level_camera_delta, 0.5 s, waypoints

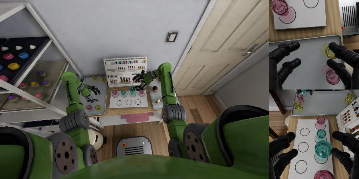R 9 592 437, -78 62 -6, -9 -1 100, 66, tips 18 -41 146, 18 41 146, -18 41 146, -18 -41 146. L -327 678 365, 36 93 -3, -5 -1 -100, 52, tips 19 33 147, 18 -34 147, -18 -33 147, -18 34 147. Base. Camera 820, 0 84 55, 100 0 0

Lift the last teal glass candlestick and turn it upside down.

R513489483493499571499t500500500i500501500m500500500r500500500 L332529452500486550501i500499500m500500500 B500500500
